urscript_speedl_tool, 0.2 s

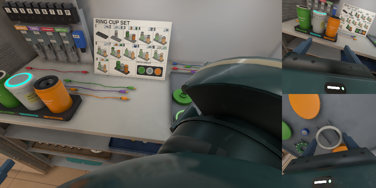R 534 428 388, 0 100 0, 47 0 88, 83. L -385 351 96, 0 18 98, 100 0 0, 105. Base. Head -48 46. Camera 479, 0 72 70, 100 0 0

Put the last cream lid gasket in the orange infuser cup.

speedl(in_tool([0.000, -0.001, -0.008, 0.00, 0.00, 0.00]), a=5) # right
rq_move(86) # right
speedl(in_tool([0.000, 0.000, 0.000, 0.00, 0.00, 0.00]), a=5) # left
rq_move(11) # left
set_base([0.000, 0.000, 0.00])
set_head([0.00, 0.00])
